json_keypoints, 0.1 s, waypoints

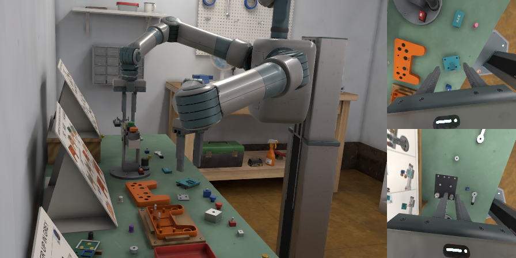R 606 -159 149, 0 -1 -100, -98 -21 0, 23. L 373 188 73, 0 0 -100, -72 -70 0, 74. Base. Camera 478 1505 503, -8 -97 -22, -100 7 6
{"right": {"points": [605.6, -157.8, 268.9, 626.9, -154.0, 148.9, 584.7, -163.2, 148.9]}, "left": {"points": [373.5, 187.9, 192.9, 339.5, 154.6, 73.0, 407.1, 220.6, 72.7]}, "base": [0.0, 0.0, 0.000]}

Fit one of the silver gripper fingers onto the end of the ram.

{"right": {"points": [605.7, -159.4, 269.3, 627.0, -154.3, 149.3, 584.8, -163.5, 149.2]}, "left": {"points": [373.6, 187.7, 192.7, 339.6, 154.3, 72.8, 407.2, 220.4, 72.5]}}
